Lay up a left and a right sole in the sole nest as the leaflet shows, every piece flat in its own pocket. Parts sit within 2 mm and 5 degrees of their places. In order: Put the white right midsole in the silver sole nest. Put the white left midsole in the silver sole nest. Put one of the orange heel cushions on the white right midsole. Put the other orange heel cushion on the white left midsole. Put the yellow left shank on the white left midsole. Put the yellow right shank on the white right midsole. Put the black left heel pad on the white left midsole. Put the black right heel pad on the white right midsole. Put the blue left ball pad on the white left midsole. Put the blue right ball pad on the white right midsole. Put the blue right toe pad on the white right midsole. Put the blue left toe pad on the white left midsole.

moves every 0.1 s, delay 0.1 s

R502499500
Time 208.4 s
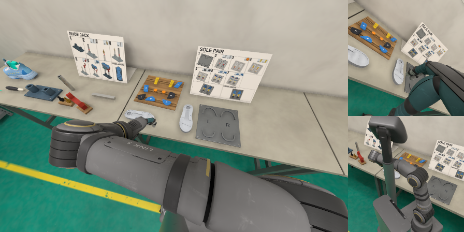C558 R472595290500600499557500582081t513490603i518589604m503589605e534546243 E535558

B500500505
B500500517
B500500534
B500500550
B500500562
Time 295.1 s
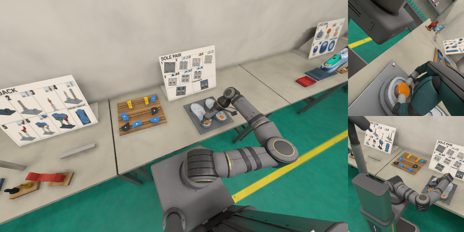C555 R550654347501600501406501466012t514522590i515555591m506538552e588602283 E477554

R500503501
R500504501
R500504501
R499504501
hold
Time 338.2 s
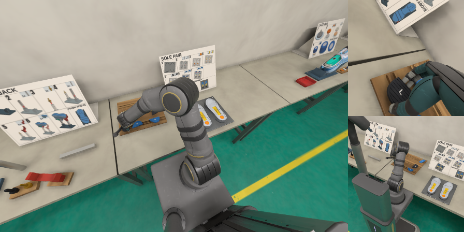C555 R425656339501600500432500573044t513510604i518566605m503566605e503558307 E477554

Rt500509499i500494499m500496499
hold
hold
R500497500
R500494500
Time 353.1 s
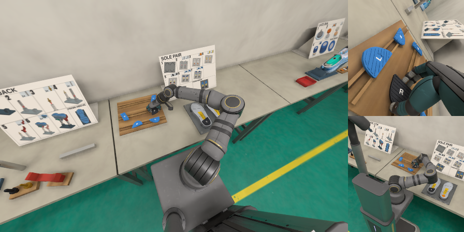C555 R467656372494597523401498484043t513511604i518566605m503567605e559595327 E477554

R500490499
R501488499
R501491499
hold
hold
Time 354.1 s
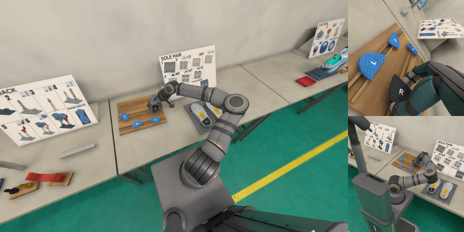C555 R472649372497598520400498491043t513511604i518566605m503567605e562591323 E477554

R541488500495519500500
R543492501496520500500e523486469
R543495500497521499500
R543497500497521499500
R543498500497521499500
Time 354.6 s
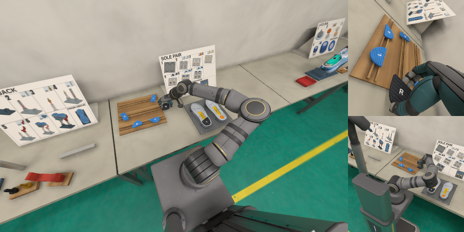C555 R490645371502599515402499521043t513511604i518566605m503567605e571583310 E477554

R542498500497521500500
R542497500498521500500
R543497499498520500500
R543498499498520500500e507488468
R543500498498520500500
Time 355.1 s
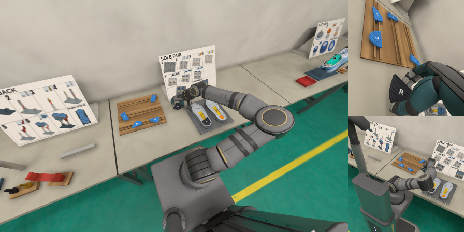C555 R509644370505599510414500551043t513511604i518566605m503567605e575577295 E477554

R544500497499521500500
R546500497499521499500
R546499496499521500500
R545499495499521500500
R544499494499521500500
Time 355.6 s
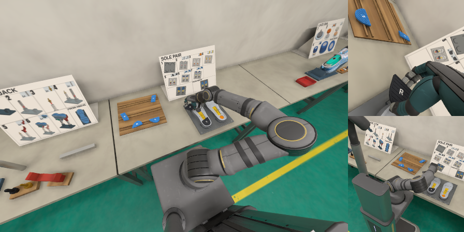C555 R529644369507600506435500576043t513511604i518566605m503567605e575571281 E477554

R545500493499521500500e493490474
R546500493499521500500
R547501492499520500500t501509499i499495500
R547502490499520500500
R547503488500519500500
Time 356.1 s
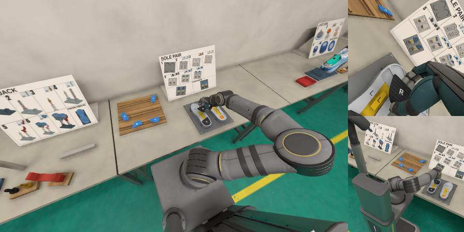C555 R549644365508600502461501592043t513511604i517566605m503567605e572567270 E477554

R548503487500518500500
R548503487500516499500
R549505487500514499500
R546509487500512499500
R532513491
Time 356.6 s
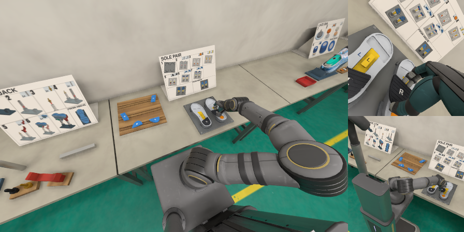C555 R571646359509600501485500599043t513511604i517566605m503567605e570567262 E477554

R516515496499504500500
R504511500
hold
hold
R500500500
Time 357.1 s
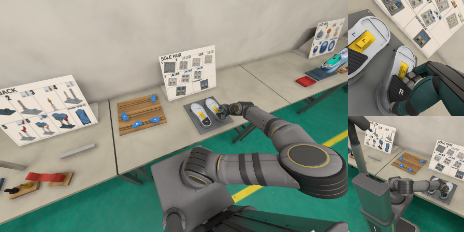C555 R575650357509600500488501599043t513511604i517566605m503567605e571567263 E477554

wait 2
R500501501
R500502502
R500503502
R499503502
R499503501
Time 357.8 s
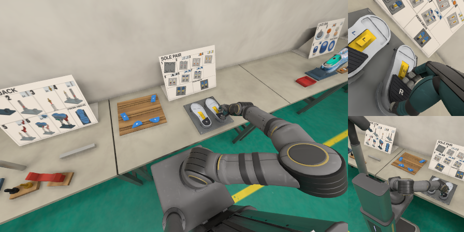C555 R575651357509600500488501599043t513511604i517566605m503567605e571567264 E477554

Re503503499
Rt499508499
R500501500
Rt500508499i500494499m500496499
Rm500496500
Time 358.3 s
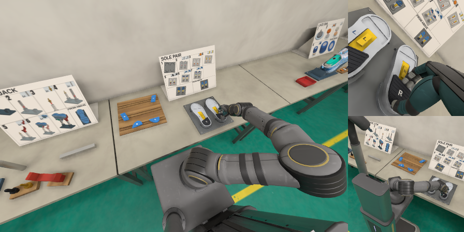C555 R575652358509600500488501599037t513515604i517564605m503565605e572568263 E477554

R500500501
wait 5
Rt500505500i500497500m500498500
R499500500t500501500i500499500m500499500
Rt500499500i500501500m500501500
Rt500498500i500501500m500501500
Rt500497500i500502500m500502500
Rt500496500i500502500m500503500
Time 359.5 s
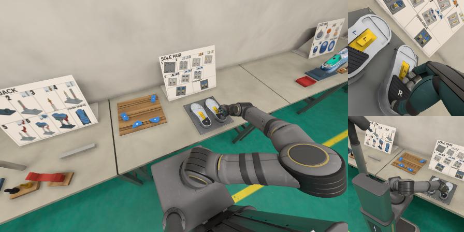C555 R575652357509600500488501599040t512514604i517566605m503566606e571568263 E477554

Rt500495500i500503500m500504500
Rt500495500
Rm500501500
Rt500499500
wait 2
R500499501t500499500i500502500m500502500
R500495501
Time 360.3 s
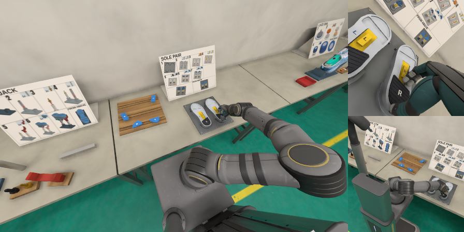C555 R575652357509600500488501599048t512509604i517569605m503570606e571568263 E477554

R500491501t500498500i500503500m500503500
R499486501t500497500i500503500m500503500
R500484501i500503500
R499488501
hold
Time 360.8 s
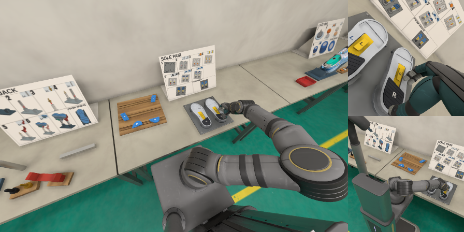C555 R575647358509600500488501599055t512506604i517573605m503573605e571568261 E477554

hold
R500500501
hold
R498499502
R489495505500500501500
R478492509500500502500t501498500i500502500m500502500
R465492514
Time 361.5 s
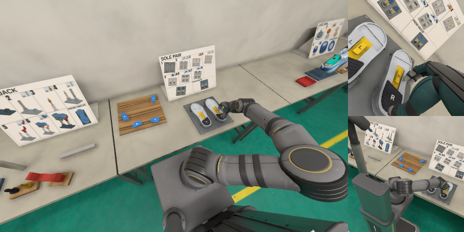C555 R572645359508600500488501599056t512505604i517574605m503574605e570567262 E477554

R456494516500500503500t500497500m500502500
R450497517i500502500m500502500
R447499514500499503500t500497500i500502500m500502500
R446501511i500502500m500502500
R445500508500500502500t500498500i500502500m500502500
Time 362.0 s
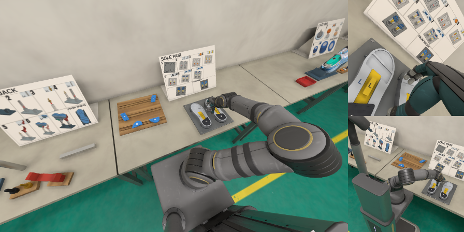C555 R550644365504600500488501599063t513502604i518577605m503577605e560557273 E477554

R445500506500500502500t500497500i500503500m500503500
R445500504
R446501504500499502500t500497500i500503500m500503500
R446501505
R447500508500500502500t500497500i500502500m500503500
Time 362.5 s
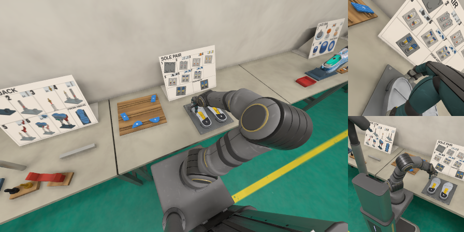C555 R526644367502600500487501599071t513498604i518581605m503581606e543549281 E477554

R447501509i500502500
R448500511t500497500i500502500m500503500e470497518
R449500513
R450500517t500498500i500502500m500503500
R449501520i500502500e499509532
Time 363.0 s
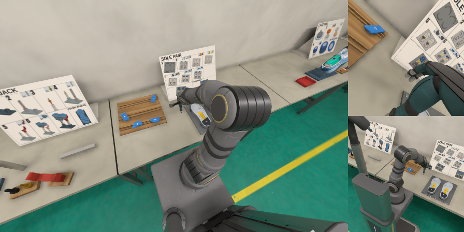C555 R504644372501600499488501599078t512494604i518584605m503585606e530548290 E477554

R450501524
R451500526
R452500528
R453502529
R456505531
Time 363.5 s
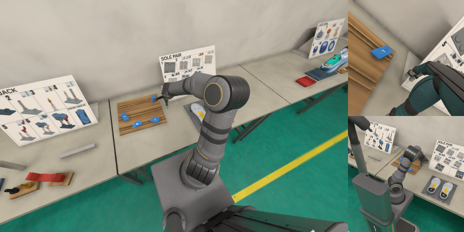C555 R482645384501600499488501599080t512493604i518586605m503586606e530555308 E477554

R457508532
R459510533
R461512533e481534536
R470514528
R480514521
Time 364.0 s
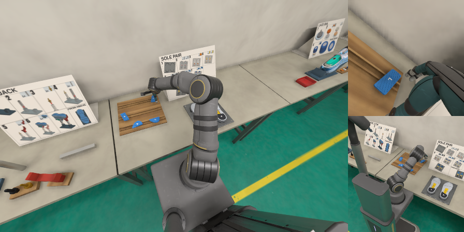C555 R465649398502600499488501599080t512493604i518586605m503586606e523569325 E477554

R491509512
R497504505
hold
hold
hold
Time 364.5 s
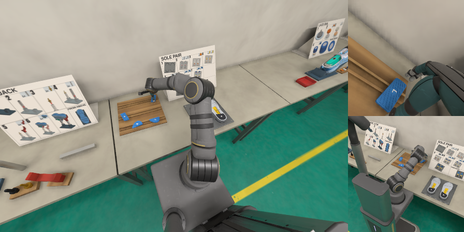C555 R462652401501600500487501599080t512493604i518586605m503586606e521572327 E477554

R501503502500500501500i500499500m500499500
R501507503
R501510503
R501510501
R501508500
R501506500
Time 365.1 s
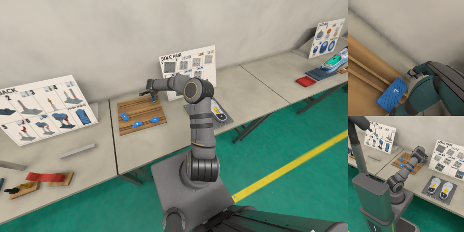C555 R462655401500600499488501599079t512493604i518585605m503585606e520574328 E477554

hold
hold
hold
Rt500506500i500495500m500496500
hold
Rt500505500i500495500m500496500
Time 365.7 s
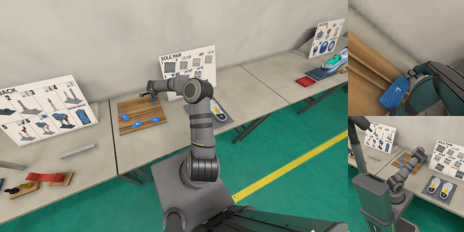C555 R462656401500600500487501599071t513498604i518580605m503582606e520574328 E477554

Rt500505500i500495500m500496500
Rt500506500i500495500m500496500
Rt500501500i500501500m500495500
Rt500505501i500498501m500499500
Rt500510501i500495501
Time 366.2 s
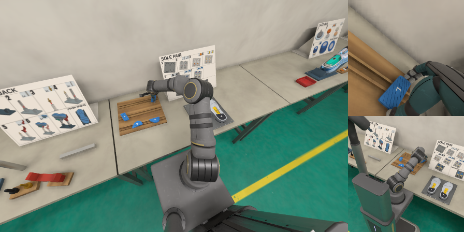C555 R462656401500600500487501599067t513499604i518578606m503579606e520574328 E477554

Rt500511501i500494500m500499500
Rm500497500
Rt500509500
hold
hold
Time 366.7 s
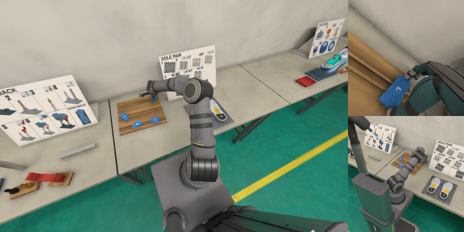C555 R462656401500600500487501599065t513501604i518578605m503580605e520574328 E477554

R500497500
R500494500
R500489501
R500487501
R500490501
R501494500
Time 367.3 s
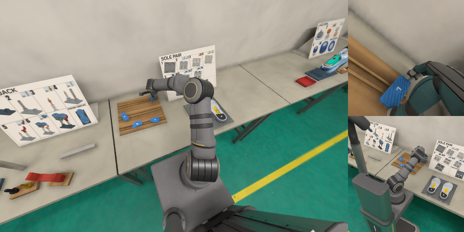C555 R462653402500600500487500599065t513501604i518578605m503580605e521573327 E477554

R501498500
hold
hold
R505493495500496500500
R511486489501491500500
R517481482501485500500
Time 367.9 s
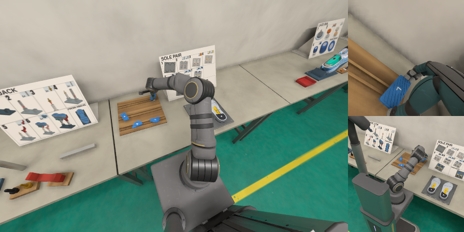C555 R463651401501600500485500599065t513501604i518578605m503580605e523570326 E477554

R521484479500482500500e532482482
R523488478499480500500
R525492478499479500500
R527494479500479499500
R529496480500479499500
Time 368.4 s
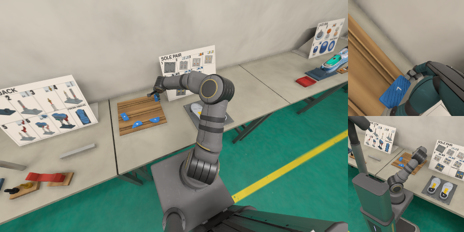C555 R473645391501600500458500591065t512501604i518578605m503580605e537564318 E477554

R530496482500479499500
R531497483500479499500
R531498484500479499500
R532499486501479499500
R532499488501479499500
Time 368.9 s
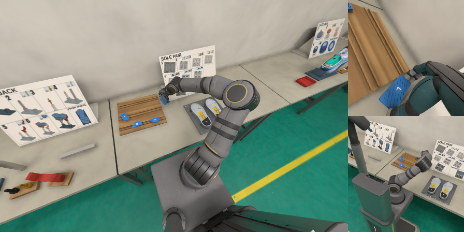C555 R486644383503600502432500573065t512501604i518578605m503580605e557569312 E477554

R532499489501479499500e544535489
R531499489501479499500
R531500490502480499500
R531500491502480498500
R531500493503480498500t501508501i499494501
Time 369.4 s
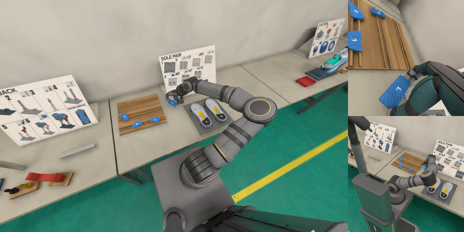C555 R500644379503600506412499548065t512501604i518578605m503580605e573583307 E477554

R531500494503479498500
R531500495504480498500
R531501496504480498500
R532501496504480499500e512524493
R534501497503479499500
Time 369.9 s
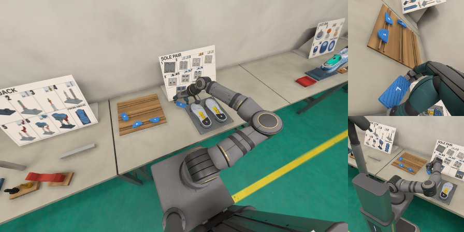C555 R514644376503599513402500519065t513501605i517578606m503580605e580594302 E477554

R537501497503480499500
R538501496503480499500
R539501495502480499500
R541505492501480499500e504515495
R541509490500482499500
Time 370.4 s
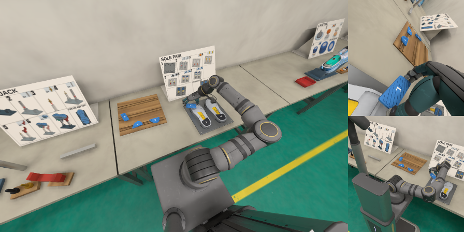C554 R532642375498598518401501487065t513501605i517578606m503580605e586599300 E477554

R530514492500488500500
R516516496500494500500
R504512499
R500506500499499499500t499508500i500494500m501497500
hold
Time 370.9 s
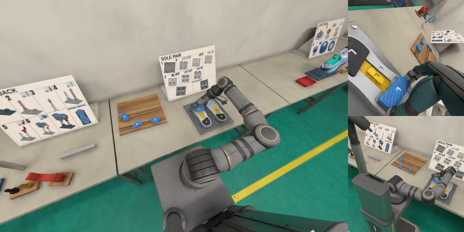C555 R540650372496598518403500474065t513501605i517578606m503580605e584606298 E477554

hold
hold
hold
R499501500
R499503500
R499504500
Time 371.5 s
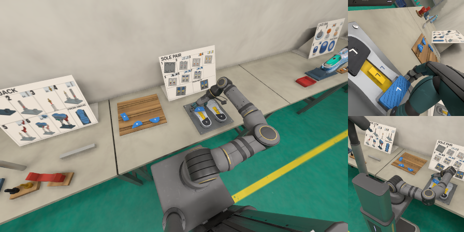C555 R540650372496598517404501473065t512501604i517577605m504580605e584606298 E477554

R499504500
R499504500
R500504500
hold
Rt501509501i500495501m500498500
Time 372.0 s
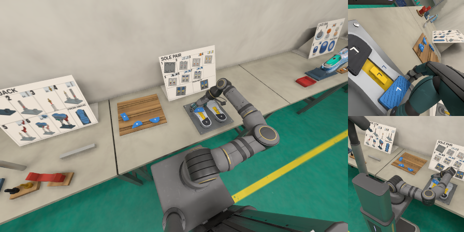C555 R540652372496598517404501473065t512501604i517577605m504580605e584607298 E477554

hold
hold
hold
Rt501506500i500496500
Rt500502500i500499500m500499500
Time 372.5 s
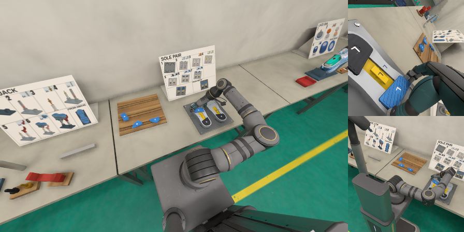C555 R540652372496598517404501474065t513501605i518578606m504580605e584607298 E477554

Rt500499500i500501500m500501500
Rt500499500i500501500m500502500
Rt500498500i500502500m500502500
Rt500498500i500502500m500503500
Ri500502500m500501500
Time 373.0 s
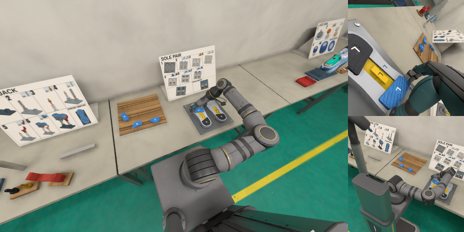C555 R540652372496598517404501474071t513498604i518580606m504582605e584607298 E477554

Rt500499500
Rt500498500i500501500
Ri500501500
Rt500498500i500502500m500501500
R499496500i500502500
R499492500t500498500i500502500m500502500
R500487500
R500485501
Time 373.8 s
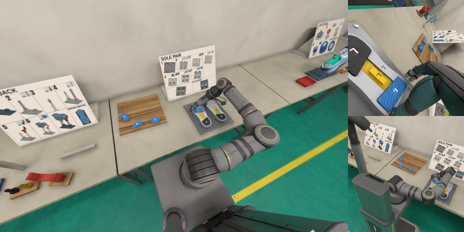C555 R540650372496598518404501474078t512494604i518585605m504584605e584605298 E477554

R500488501
hold
hold
hold
R489494499499504500500
R476490498498507500500e499495501
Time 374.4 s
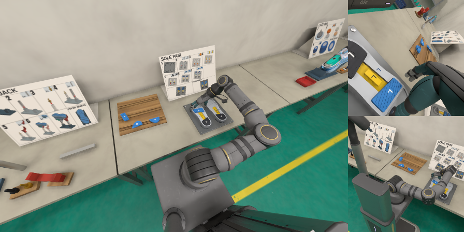C555 R540647372496598517404501474079t512493604i518585606m504585605e584604298 E477554

R460489496496512500500
R450492495496516500500
R444495494496519500500
R441498493496521500500e494481505
R440499493497521501500
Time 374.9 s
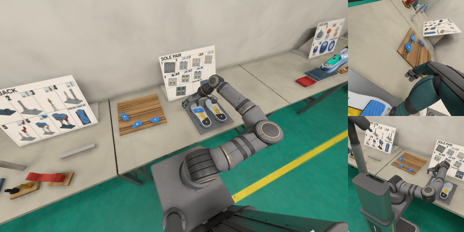C555 R521643370500599513400501495079t512494604i518585606m504585605e582597300 E477554

R440499494497522501500
R441499494498522501500
R441500494498522501500
R441500493498521501500
R441500492498520502500e461456515
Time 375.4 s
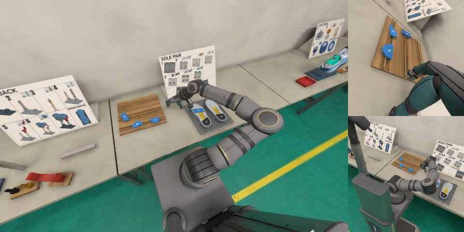C555 R495643366504600508404501528079t512494604i518585606m504585605e573582306 E477554

R441500493498519502500
R441500494499519502500
R440502494499518502500
R440503494499518502500e427461503
R441503495499517502500
